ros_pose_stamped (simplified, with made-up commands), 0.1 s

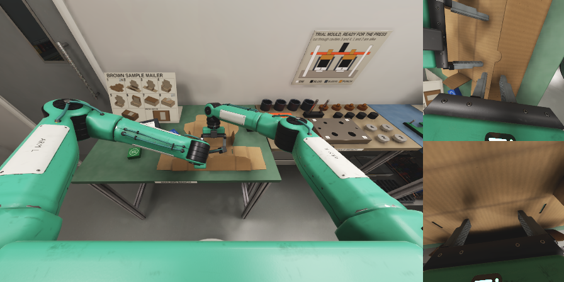R 609 -11 18, -49 -1 -87, 2 -100 0, 100. L 531 46 59, 53 0 -85, -85 0 -53, 27. Base. Head 0 48. Camera 132 0 615, 67 0 -74, 0 -100 0
right_pose: {position: {x: 0.6091, y: -0.0111, z: 0.0179}, orientation: {x: 0.967, y: 0.008, z: -0.256, w: 0.002}}
right_gripper: {position: 0.1003}
left_pose: {position: {x: 0.5311, y: 0.0459, z: 0.0594}, orientation: {x: -0.680, y: 0.680, z: -0.194, w: 0.193}}
left_gripper: {position: 0.0268}
base: {forward: 0.0000, left: 0.0000, turn_left: 0.000}
head: {pan: 0.000, tilt: 0.837}

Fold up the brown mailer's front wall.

right_pose: {position: {x: 0.6042, y: -0.0119, z: 0.0047}, orientation: {x: 0.966, y: 0.009, z: -0.260, w: 0.004}}
right_gripper: {position: 0.1004}
left_pose: {position: {x: 0.4966, y: 0.0462, z: 0.0765}, orientation: {x: -0.692, y: 0.692, z: -0.148, w: 0.146}}
left_gripper: {position: 0.0270}
base: {forward: 0.0001, left: 0.0000, turn_left: 0.000}
